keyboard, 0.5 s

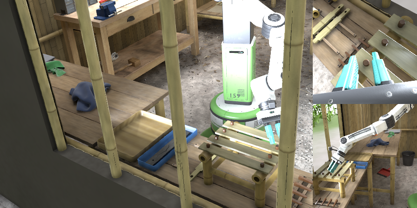R 367 971 1312, 13 74 -66, -98 0 -19, 30. Camera 1190, -6 50 86, 99 11 0

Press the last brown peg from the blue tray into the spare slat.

> a8 r58 w48 z30
